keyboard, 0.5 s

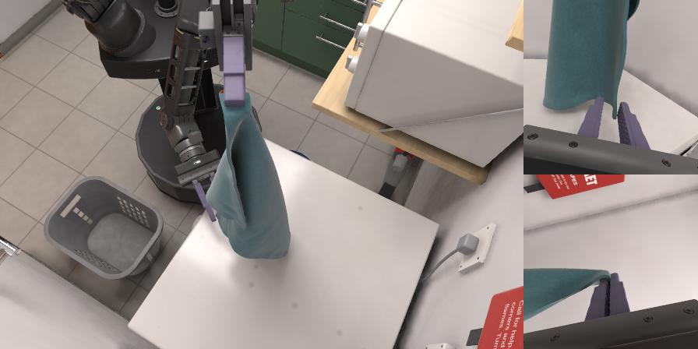R -27 375 282, 4 -3 -100, 0 -100 3, 3. L -90 874 327, 43 24 -87, -90 3 -43, 24. Camera 1810, 1 90 44, 100 -1 0

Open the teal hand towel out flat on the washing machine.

R> x3 L> d8 f8 s19
